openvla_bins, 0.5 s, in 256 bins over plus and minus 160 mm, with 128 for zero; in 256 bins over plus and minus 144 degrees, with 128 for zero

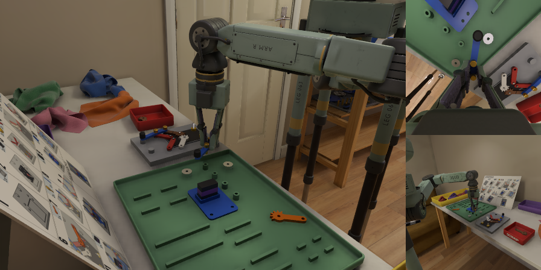R 15 11 765, 0 89 45, -95 -15 28, 14. Camera 436, 1 -89 -45

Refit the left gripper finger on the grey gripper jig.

69 117 165 128 162 145 23
